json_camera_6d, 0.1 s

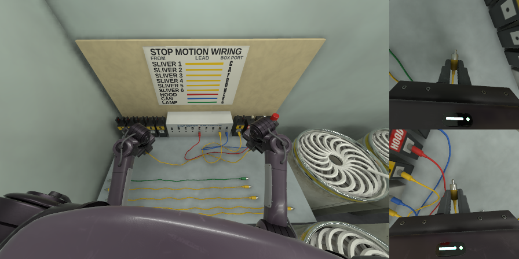R 292 92 656, 21 47 86, 59 64 -50, 13. L -261 116 689, -22 48 85, 54 -66 51, 13. Base. Head 10 52. Camera 680, 0 -61 -79
{"right": {"position": [0.292, 0.092, 0.656], "rotation": [0.779, -0.611, 0.138, 0.589, 0.639, -0.495], "gripper": 0.013}, "left": {"position": [-0.261, 0.116, 0.689], "rotation": [-0.810, -0.574, 0.118, 0.545, -0.665, 0.511], "gripper": 0.013}, "base": [0.000, 0.000, 0.000], "head": [0.175, 0.906]}

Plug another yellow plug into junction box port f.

{"right": {"position": [0.262, 0.081, 0.649], "rotation": [0.695, -0.691, 0.200, 0.693, 0.569, -0.443], "gripper": 0.000}, "left": {"position": [-0.268, 0.110, 0.688], "rotation": [-0.736, -0.654, 0.176, 0.647, -0.602, 0.468], "gripper": 0.000}, "base": [0.000, 0.000, 0.000], "head": [0.175, 0.906]}
